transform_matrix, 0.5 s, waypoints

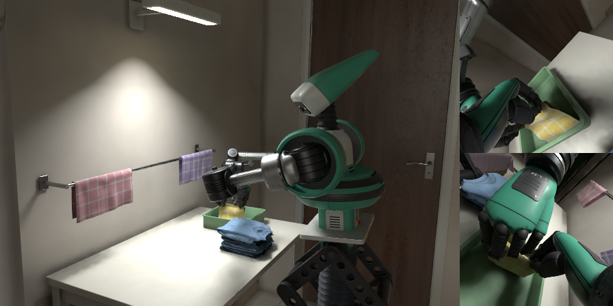R 509 -227 927, 1 3 -100, 6 100 3, 0, tips 15 38 124, 21 51 126, 3 48 126, -12 46 122, -28 49 109. L 425 -226 928, 22 -7 -97, 6 100 -6, 0, tips 17 -46 121, 21 -59 126, 5 -56 125, -13 -50 122, -27 -52 109. Base. Camera -242 1321 1414, 42 -90 -15, -91 -42 1
right matrix: -0.998 0.060 0.012 0.509 0.060 0.998 0.032 -0.227 -0.010 0.032 -0.999 0.927; gripper: 0.000; thumb: 0.015 0.038 0.124; index: 0.021 0.051 0.126; middle: 0.003 0.048 0.126; ring: -0.012 0.046 0.122; little: -0.028 0.049 0.109
left matrix: -0.974 0.061 0.220 0.425 0.046 0.996 -0.070 -0.226 -0.224 -0.058 -0.973 0.928; gripper: 0.000; thumb: 0.017 -0.046 0.121; index: 0.021 -0.059 0.126; middle: 0.005 -0.056 0.125; ring: -0.013 -0.050 0.122; little: -0.027 -0.052 0.109
base: 0.000 0.000 0.000

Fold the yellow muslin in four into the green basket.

right matrix: -0.998 0.059 0.012 0.507 0.060 0.998 0.032 -0.268 -0.010 0.032 -0.999 0.896; thumb: 0.021 0.077 0.103; index: 0.019 0.027 0.113; middle: 0.005 0.036 0.119
left matrix: -0.973 0.059 0.224 0.422 0.040 0.995 -0.091 -0.268 -0.228 -0.080 -0.970 0.896; thumb: 0.020 -0.073 0.105; index: 0.020 -0.036 0.116; middle: 0.005 -0.044 0.119; ring: -0.013 -0.051 0.122
